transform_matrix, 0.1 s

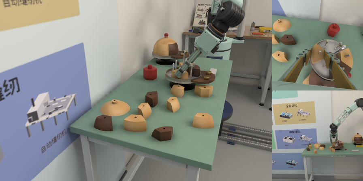R 828 -309 108, -16 -55 -82, -95 30 -1, 52. Base. Camera 1923 -397 512, -90 -12 -43, -12 99 -2
matrix: -0.255 -0.954 -0.159 0.828 -0.782 0.300 -0.546 -0.309 0.568 -0.014 -0.823 0.108; gripper: 0.052
base: 0.000 0.000 0.000

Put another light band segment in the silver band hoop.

matrix: -0.248 -0.954 -0.169 0.828 -0.787 0.299 -0.539 -0.310 0.565 -0.001 -0.825 0.108; gripper: 0.043
